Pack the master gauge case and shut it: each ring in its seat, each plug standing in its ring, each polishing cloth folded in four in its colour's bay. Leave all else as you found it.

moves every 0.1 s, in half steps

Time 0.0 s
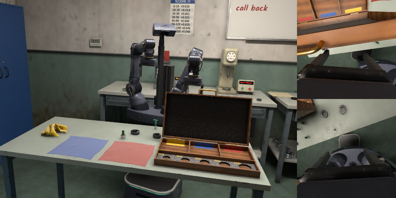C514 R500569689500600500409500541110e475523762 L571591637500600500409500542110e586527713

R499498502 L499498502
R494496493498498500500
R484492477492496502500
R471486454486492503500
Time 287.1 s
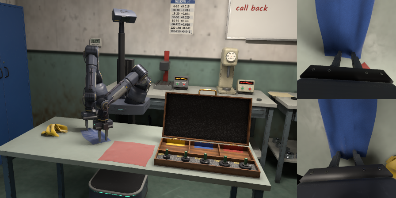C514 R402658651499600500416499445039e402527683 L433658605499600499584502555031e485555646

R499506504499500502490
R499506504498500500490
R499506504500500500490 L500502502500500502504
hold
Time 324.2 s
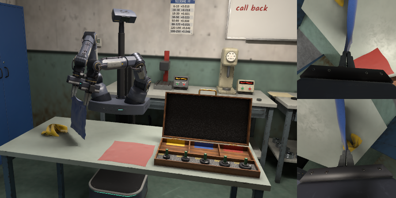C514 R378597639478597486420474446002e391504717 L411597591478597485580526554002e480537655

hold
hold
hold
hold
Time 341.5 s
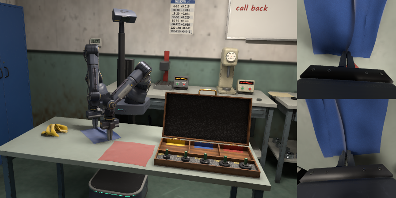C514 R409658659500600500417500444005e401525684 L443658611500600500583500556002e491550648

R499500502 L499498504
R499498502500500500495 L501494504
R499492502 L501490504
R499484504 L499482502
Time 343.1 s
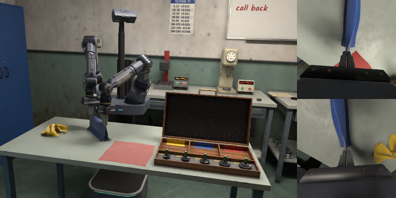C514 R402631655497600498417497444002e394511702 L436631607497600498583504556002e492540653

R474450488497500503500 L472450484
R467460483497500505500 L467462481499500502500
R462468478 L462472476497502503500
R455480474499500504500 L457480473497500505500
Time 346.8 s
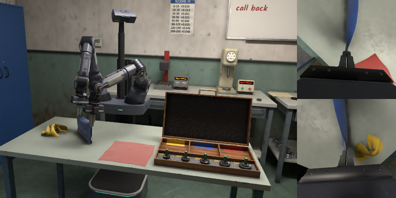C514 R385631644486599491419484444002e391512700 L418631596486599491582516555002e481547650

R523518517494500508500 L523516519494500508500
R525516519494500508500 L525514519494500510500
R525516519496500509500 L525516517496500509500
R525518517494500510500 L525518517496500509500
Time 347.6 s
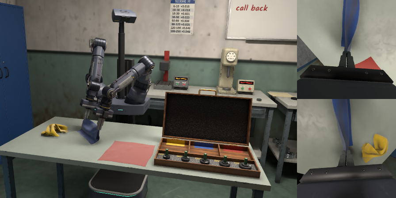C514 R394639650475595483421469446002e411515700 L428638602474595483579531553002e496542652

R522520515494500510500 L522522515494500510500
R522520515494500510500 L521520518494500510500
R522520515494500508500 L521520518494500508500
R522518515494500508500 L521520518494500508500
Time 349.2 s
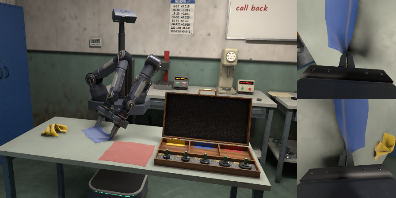C514 R411654661456585471430447452002e454537715 L445654614456585471570553548002e506539656

hold
R499498502
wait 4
L497498503
R496498501
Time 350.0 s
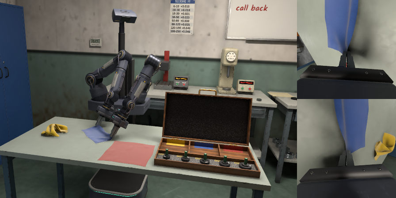C514 R411654662456585471430447452002e454537715 L445654614456585471570553548002e506539656

hold
hold
hold
R499500502498500500516 L499498502498500500516
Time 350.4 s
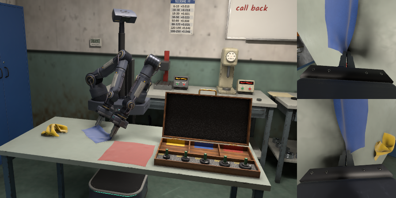C514 R411653661456585471430447452002e454536715 L445654614456585471570553548002e506539656

hold
R499498502500500500500
R500498502
hold
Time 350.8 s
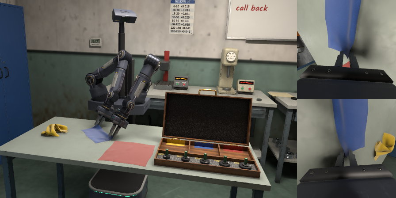C514 R411653661456585471430447452018e454537715 L445654614456585470570553548018e505538656

hold
R501498504 L501498504
R504496507 L505496505
R509494512 L512494509
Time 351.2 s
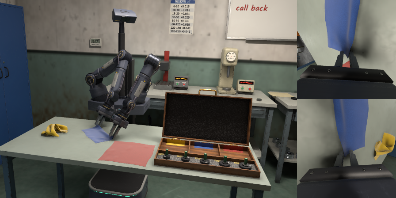C514 R412653662456585471430447452018e454536716 L445654614456585470570553547018e505538656

R514494515 L515494513
R516488515501500498504 L518488514501500498504
R515482513503500495500 L515480513504500493500
R512470509507500488500 L511468510507500488500
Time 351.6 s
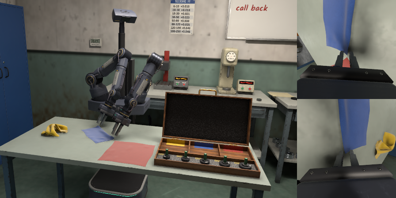C514 R415650665458586472429450451022e453533719 L449651616458587472572550549018e510536658

R508458506512500483500 L505458505510500483500
R499454502514498480503 L503454505514498480507
R493460496512492481500 L504456509514492480500
R485470487510484483500 L505466513513484485500e491478512
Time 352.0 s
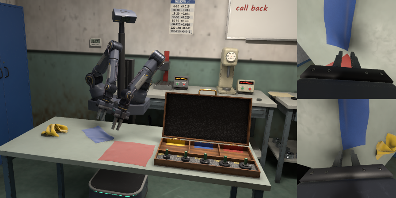C514 R415642664471593479425464445025e436519714 L450642618471593479575536555025e513533662

R476482477507474488500 L510478516510476489500
R470490470504468491503 L511490520509470494503
R469494466503466493500 L509494522507468496500
R469494466504466493500 L506494523507468496500
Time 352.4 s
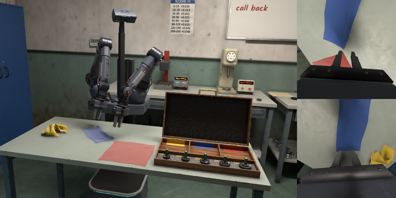C514 R410640657482596477437471428028e420514707 L453640621479596480563529572028e509528665

R471496466504466493500 L504494526507466496500
R476494467504466493503 L500496525507466496503
R480494466505466495500 L500496525508468498500
R480494466505466495500 L498494525508468498500
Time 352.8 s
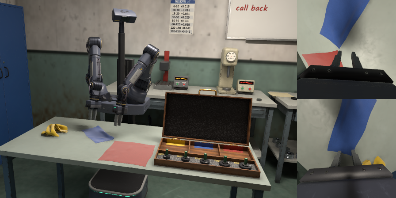C514 R405639650492597478456477413031e402513700 L453639626486597481545524586031e503523667

R482496465505466495500 L498494525508466498500
R481494463505466495503 L494494528508466498503
R483496465507466496500 L494496526508468500500
R488496466507466496500 L492496527506468501500
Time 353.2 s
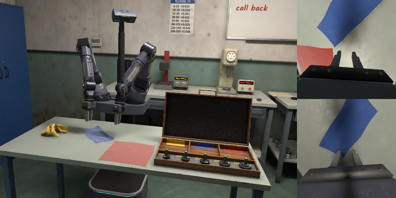C514 R401639642500598482478482404034e386516694 L452638631490598484522518596034e499521670

R492496465507466496500 L489496525506466501500
R492496465505466495503 L486494526508466500503
R494496465505466497500 L487494524509468502500
R496494466507466496500 L483496525509466502500
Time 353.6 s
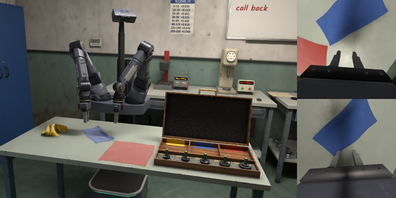C514 R400638634506599487502487401037e374521690 L449637636493599487499513599037e494519671

R499494469508466498500 L483496523507466503500
R499496469508466498503 L481496523507466503503
R503496469508466498500 L480496521507468504500
R503496469508466498500 L478496520507468504500
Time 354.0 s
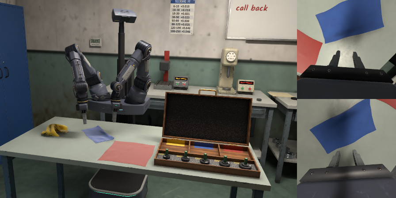C514 R400637627510599496526493404040e368527685 L445637640494599490475508596040e490518672

R504494472506466501500 L477496518507466504500
R506494474506466501503 L476494518507466504503
R508494473507466503500 L475494516505466505500
R507496478507470503500 L477494514505470505500
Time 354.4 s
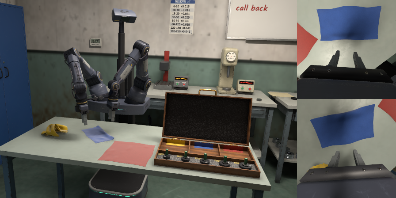C514 R401636621509600503549498413043e368534680 L440636644492599493452502587043e487517673

R504494483504476501500 L478496511503476505500
R502496491502486500500 L485496508503486503500
R501498498502494500500
hold
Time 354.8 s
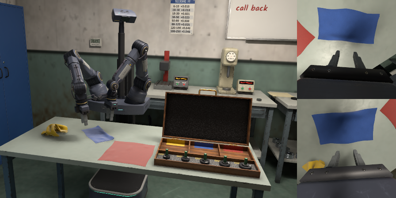C514 R402636619509599506556500417043e368537678 L437636645491599494444500583043e485517674

hold
R500498502
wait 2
R502498501 L502500501
hold
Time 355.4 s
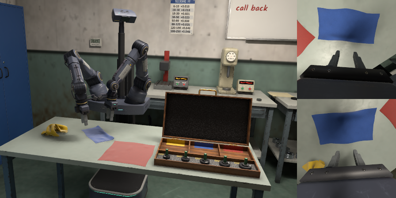C514 R402636619509599506556500417043e368537677 L437636645491599494444500583043e485517673

hold
hold
R503506503 L498504500
R505514505 L493512497498500500500
R508524506 L490524494
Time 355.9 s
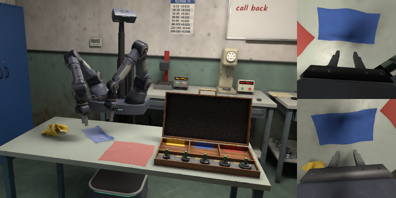C514 R403637620509599506556500417043e369538677 L437637644491599494444500583043e484517673

R508530508501500498500 L488530493499500502500
R506534509 L484532493
R507534511501500498500 L482534492497500503500
R509534510501500498500 L482534492497500503500
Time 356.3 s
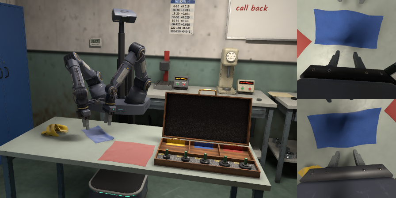C514 R404644621510599508556501417043e369541675 L433644642490599493444500583043e479521669

R509534510e507518488 L484534493
R511534510501500498500e507518488 L486534493499500502500
R510530508501500498503 L486532491497500505503
R508524506 L490526492
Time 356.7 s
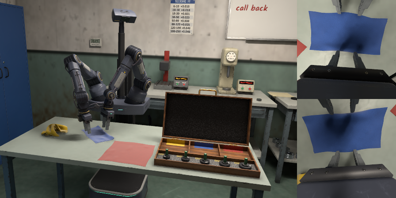C514 R406651622512599509556501417043e370544672 L430651640488599492444500583043e474526665

R506518507500500498500 L493518496
R505508505500500498496 L498508499
R503502503 L500502502500500500497
hold
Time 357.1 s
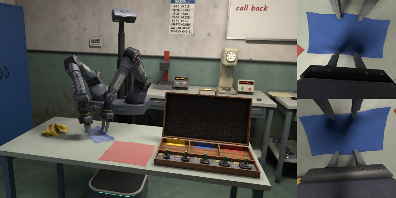C514 R407654623513599509556500417046e370546672 L429654639487599491444500583046e472528664

R500498502500500500506 L500498502
hold
hold
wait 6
R500506500 L500506502
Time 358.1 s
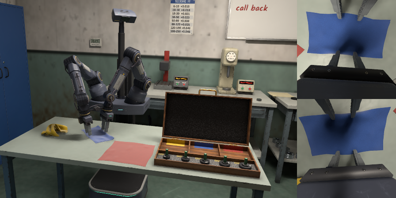C514 R407654623513599509556500417042e370546672 L429654639487599491444500583042e472528664

R500512500 L500514502
R500516502 L500518502
R500514502 L500514500
R500510502 L500510502
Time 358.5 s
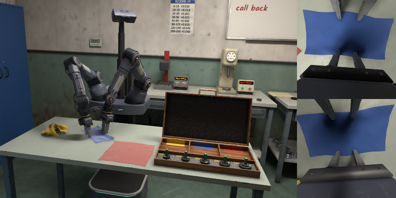C514 R407657623513599509556500417042e370548671 L429657639487599491444500583042e470530662

R500506500 L500506502
R500506500 L500504502
R500508500 L500504502
hold
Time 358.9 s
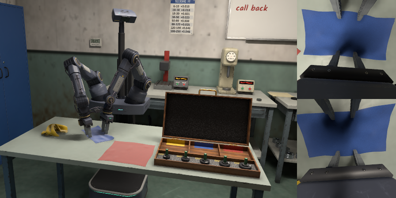C514 R407657623513599509556500417042e370548670 L429658639487599491444500583042e470531662

R500508500500500500493 L500504502500500500494
hold
hold
R499508502500500500504
hold
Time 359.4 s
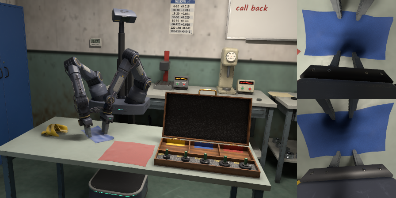C514 R407657623513599509556500417036e370549670 L429658639487599491444500583036e470531662

hold
R499508502500500500495 L502504501500500500494
hold
R499508502500500500494
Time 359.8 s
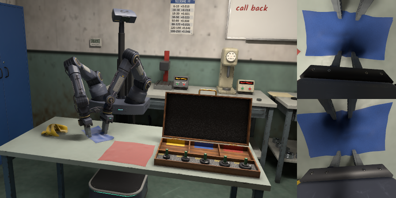C514 R407657623513599509556500417034e370549670 L429658639487599491444500583031e470531662

hold
R500508502500500500494 L502504501500500500495
hold
R500508502500500500494 L502504501500500500494
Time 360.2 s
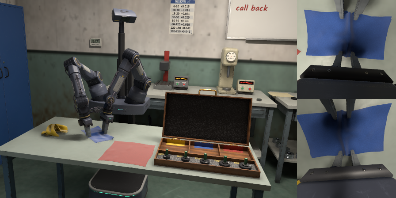C514 R407657623513599509556500417025e370549670 L429658639486599491444500583026e470531662

hold
R499508502500500500494 L503504503500498498494
hold
hold
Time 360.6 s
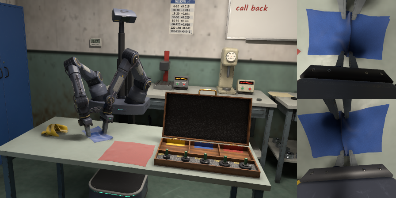C514 R407657622513599509556500417015e370549670 L429658639487599491444500583014e469531662

hold
R499508504500500500495 L502504501500500500496
hold
hold
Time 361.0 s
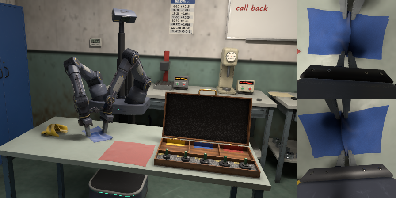C514 R407657623513599509556500417011e370549670 L429658639487599491444500583011e470531662

R500508502500500502496 L502504501500500500496
hold
R500508502
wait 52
R500506502 L502502501
R501504504 L502500501
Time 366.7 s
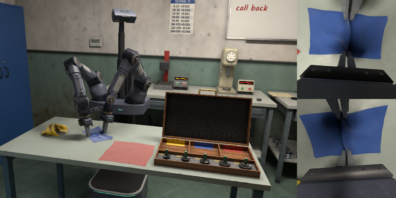C514 R407657623512599509556500417005e371548670 L429658639486599491444500583005e470531662

R500502502 L502498501
R500500502
R500498502 L502496501
R499496504500500500495 L501494504
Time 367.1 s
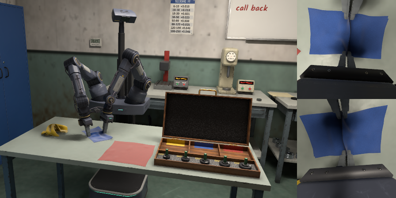C514 R407657623512599509556500417004e370548670 L429657639487599491444500583005e470530662

R500494502 L501490504
R500490502 L499490502
R500486500 L500488502
R500484502 L500486502
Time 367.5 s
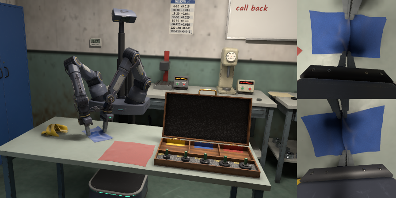C514 R406656623512599509556501417002e370547671 L429655639487599491444500583005e471529663

R500480502 L500480502
R500476502 L498476500
R500474502 L500474500
R502474501 L500474500
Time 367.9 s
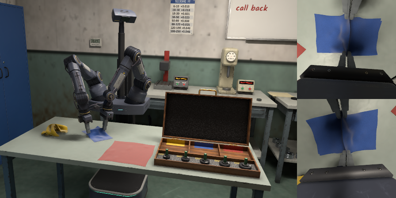C514 R406651623512599509556500417002e370545672 L429651639487599491444500583005e473527665

R502472501 L502472501
R501472504 L501472504
R500470502 L501472504
R500472500 L501474504
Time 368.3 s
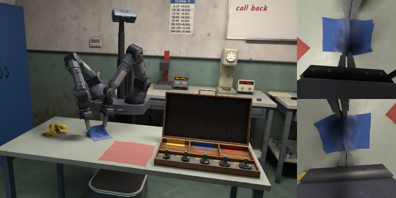C514 R407645623513599509556500417002e370541674 L429645639487599491444500583005e476523667

R500484502 L500484502
R500494502 L500494502
L500498502
hold
hold
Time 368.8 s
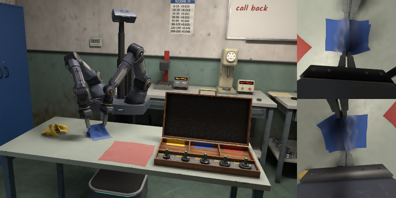C514 R407643623512599509556501417002e370540675 L429643640487599491444500583005e478522668

R505506503503500495500
R507512504506500490500
R508516506507500488500
R508514506507500488528
